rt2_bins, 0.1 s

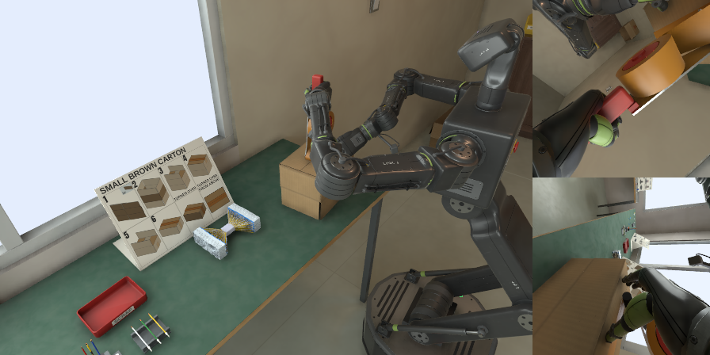R 434 100 198, 71 4 -70, 0 100 6, 96, tips 10 -10 123, 18 103 125, 4 102 125, -12 103 122, -28 101 104. L 557 80 411, 92 -37 -12, 39 89 22, 0, tips 4 -53 108, 20 -32 77, 7 -36 76, -9 -27 73, -20 -28 72. Base. Camera -86 1121 942, 51 -63 -58, -80 -60 -6

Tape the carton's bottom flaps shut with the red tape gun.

0 128 128 128 128 128 128 36 126 132 129 127 126 129 128 127 128 128 128 128 128 128 128 128 147 129 120 127 126 255 128 128 128 128 128 128 128 128 128 128 128 128 128 128 128 128 128 128
